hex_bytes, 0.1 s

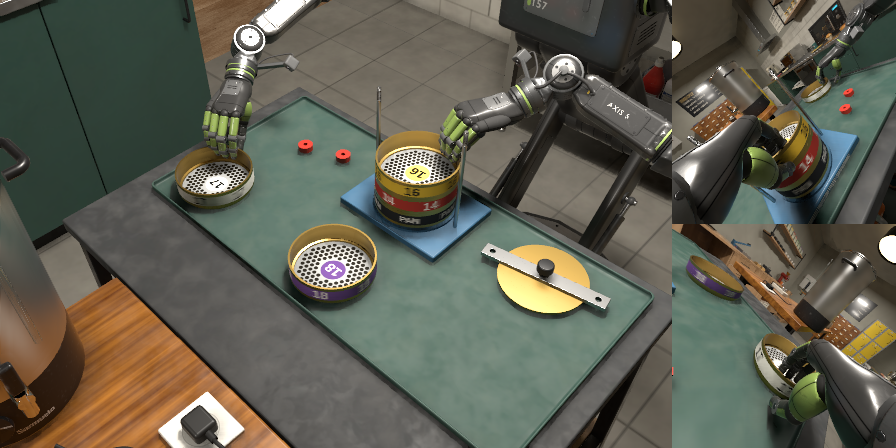R -234 862 1096, -9 91 -40, -21 -41 -89, 34, tips 15 22 124, 21 71 125, 4 71 125, -12 71 122, -27 74 109. L 185 784 977, -42 90 -9, 88 43 20, 4, tips 16 -38 124, 21 -61 125, 4 -54 125, -13 -57 121, -27 -64 109. Camera 899, -2 70 71, 100 3 0

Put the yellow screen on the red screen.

8007FD811800800800A51800800800800800800800800800800800800800800800800800800800800800A1E7FD8107FF80080080080281D7F180080280E8007FC7F4
